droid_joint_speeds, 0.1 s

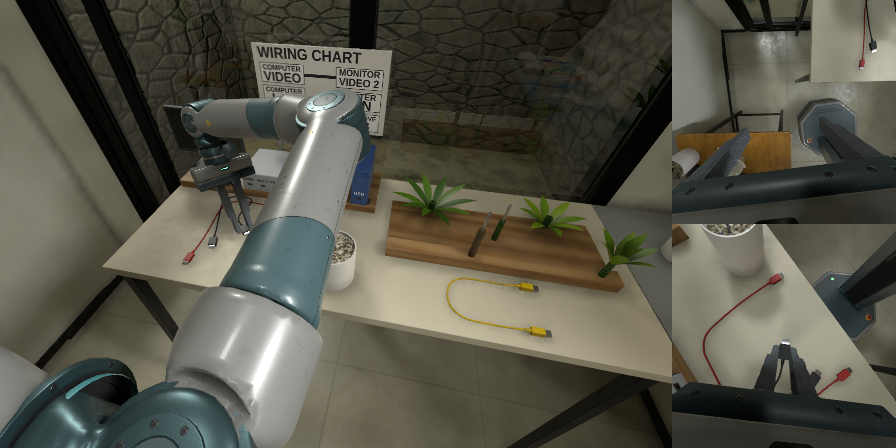R joints 98 13 -105 82 -71 95 26, 586 -64 858, -26 -22 -94, -65 76 1, 19. L joints -5 128 20 124 129 -79 39, 404 383 1086, 0 0 -100, 0 -100 0, 128. Torso joints 604. Base. Camera 46 -344 1397, 72 7 -69, 9 -100 0

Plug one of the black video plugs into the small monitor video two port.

[-0.01, -0.25, 0.00, -0.17, -0.30, 0.07, -1.02, 1.00, 0.00, 0.00, 0.00, 0.00, 0.00, 0.00, 0.00, 0.00, 0.000, 0.000, 0.000, 0.00]
